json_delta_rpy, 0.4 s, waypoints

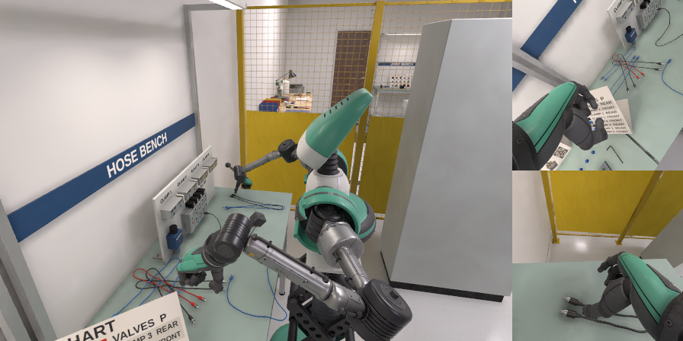R 501 -631 45, 33 -18 -93, -49 -87 -1, 49, tips 15 3 125, 15 91 126, 7 44 74, -10 40 66, -22 39 60. L 291 482 380, 0 0 -100, -91 42 0, 10, tips 17 -29 107, 18 -65 108, 6 -44 74, -10 -40 66, -21 -39 60. Base. Camera 77 950 886, 18 -90 -40, -98 -20 -1

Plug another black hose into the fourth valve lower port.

{"right": {"position": {"x": 5.7, "y": -2.3, "z": -5.4}, "rotation": {"roll": -0.3, "pitch": 0.0, "yaw": -0.3}, "thumb": {"thumb_x": 0.0, "thumb_y": -0.1, "thumb_z": 0.0}, "index": {"index_x": -0.1, "index_y": -0.8, "index_z": -0.6}, "middle": {"middle_x": 0.0, "middle_y": 0.0, "middle_z": 0.1}, "ring": {"ring_x": 0.0, "ring_y": 0.2, "ring_z": -0.2}, "little": {"little_x": 0.5, "little_y": 0.4, "little_z": -0.9}}, "left": {"position": {"x": -0.6, "y": 0.1, "z": 0.2}, "thumb": {"thumb_x": -0.1, "thumb_y": 0.2, "thumb_z": -0.7}, "index": {"index_x": -0.5, "index_y": 0.2, "index_z": 0.2}, "middle": {"middle_x": -0.1, "middle_y": 0.0, "middle_z": 0.4}, "ring": {"ring_x": -0.8, "ring_y": 0.1, "ring_z": 0.2}, "little": {"little_x": 0.5, "little_y": -0.6, "little_z": -0.3}}, "base": {"forward": 0.1, "left": 0.2, "turn_left": 0.0}}
